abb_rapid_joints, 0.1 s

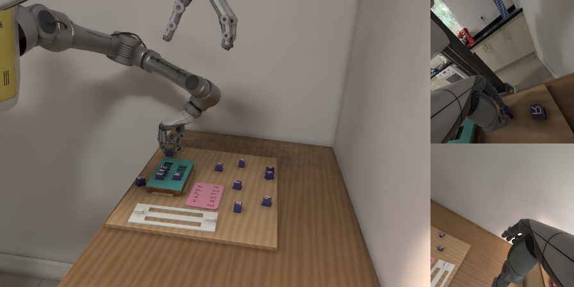R joints 103 40 -56 84 -108 98 -118, 630 6 1321, 0 0 -100, 100 0 0, 104, tips 9 -10 133, 25 112 135, 7 113 135, -11 113 131. L joints 21 76 -34 100 104 -102 -128, 403 518 876, 0 0 -100, 89 46 0, 5, tips 16 -36 134, 17 -68 135, 7 -47 76, -11 -44 67. Torso joints 781. Base. Camera 901 -885 1431, -22 92 -33, 96 27 9
T_ROB_R: MoveAbsJ [103.1,39.8,-56.4,83.8,-108.1,98.0,-117.7], vmax, fine, tool0;
T_ROB_R: g_MoveTo 103.7;
T_ROB_R: Set_thumb [8.8,-9.9,133.1];
T_ROB_R: Set_index [24.9,112.2,134.9];
T_ROB_R: Set_middle [6.5,112.7,135.3];
T_ROB_R: Set_ring [-11.4,113.1,131.4];
T_ROB_L: MoveAbsJ [20.8,76.2,-33.9,100.3,104.4,-102.4,-128.3], vmax, fine, tool0;
T_ROB_L: g_MoveTo 5.1;
T_ROB_L: Set_thumb [16.2,-36.2,133.9];
T_ROB_L: Set_index [16.9,-67.6,134.7];
T_ROB_L: Set_middle [7.2,-47.3,75.7];
T_ROB_L: Set_ring [-11.0,-43.8,66.8];
Set_torso [780.6];
Set_base [0.0,0.0,0.0];

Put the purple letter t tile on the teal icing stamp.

T_ROB_R: MoveAbsJ [103.1,39.9,-56.4,83.8,-108.1,98.0,-117.7], vmax, fine, tool0;
T_ROB_L: MoveAbsJ [21.2,77.3,-33.2,101.1,105.7,-103.1,-127.8], vmax, fine, tool0;
T_ROB_L: g_MoveTo 0.0;
T_ROB_L: Set_thumb [17.0,-46.1,130.9];
T_ROB_L: Set_index [18.5,-58.4,131.7];
T_ROB_L: Set_middle [7.2,-47.2,73.3];
T_ROB_L: Set_ring [-11.0,-44.3,63.8];
